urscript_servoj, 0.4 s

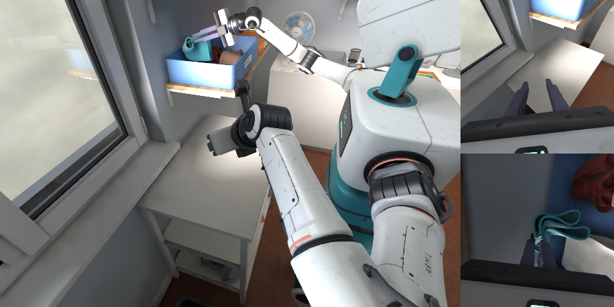R joints 84 47 -48 79 -132 58 114, 749 -362 1278, 95 1 -31, -31 -1 -95, 10. L joints 139 68 -114 131 -80 51 25, 447 142 1162, 55 -49 -67, -67 -75 0, 44. Torso joints 376. Base. Camera 254 578 1545, 27 -70 -66, -94 -34 -2
servoj([1.4613, 0.8179, -0.8421, 1.3791, -2.3059, 1.0209, 1.9957]) # right
rq_move(235) # right
servoj([2.4309, 1.1795, -1.9844, 2.2830, -1.3953, 0.8881, 0.4319]) # left
rq_move(167) # left
set_torso([0.376])
set_base([0.000, 0.000, 0.0000])

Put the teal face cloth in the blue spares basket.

servoj([1.5044, 0.8053, -0.8526, 1.3469, -2.2439, 1.1421, 1.9592]) # right
rq_move(243) # right
set_base([0.000, 0.000, 0.0004])
